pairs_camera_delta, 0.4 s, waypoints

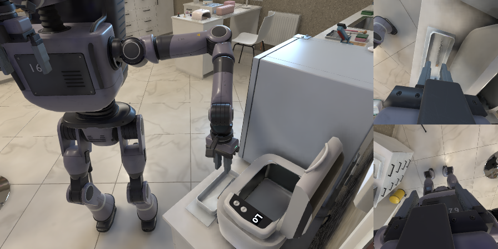R -424 -149 593, 3 80 60, -100 2 2, 94. L 123 144 762, 11 83 55, 77 27 -58, 26. Camera 690, -3 -80 -60

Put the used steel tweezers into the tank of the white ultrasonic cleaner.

R: position x=+0 y=+0 z=+0 | L: position x=+18 y=+79 z=+41 rotation rx=-0.6 ry=-0.5 rz=-1.2
